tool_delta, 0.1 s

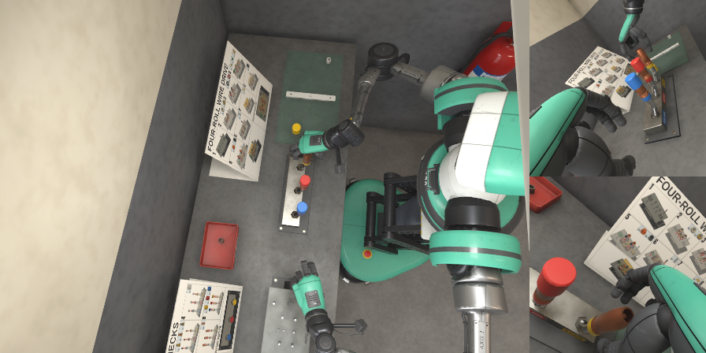R 91 1111 406, -1 100 2, -99 -2 14, 53, tips 15 13 124, 24 81 125, 6 81 125, -10 40 65, -21 39 59. L 78 1073 22, -9 91 39, 20 40 -89, 37, tips 15 -21 124, 24 -73 125, 6 -73 125, -10 -41 66, -21 -40 59. Base. Camera 1281, -5 96 29, 100 5 0

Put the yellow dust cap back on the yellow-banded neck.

R500500497500500500501t500500500i500501500m500500500r500500500l500501499 L500500500500500500499t500500500m500500500r500500500l500500500 B500500500
